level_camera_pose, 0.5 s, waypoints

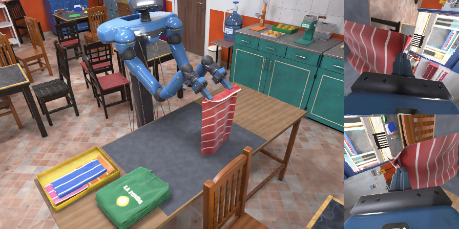R 189 758 1282, 55 53 -64, -35 85 40, 2. L 323 759 1398, 56 53 -64, 35 -85 -40, 2. Base. Camera 1981, -2 56 83, 100 3 0
R547690571555553436465585540002 L581690600556553436535415460002 B500500500

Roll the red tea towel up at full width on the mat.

R547690571555553436465585540001 L581690600556553436535415460000
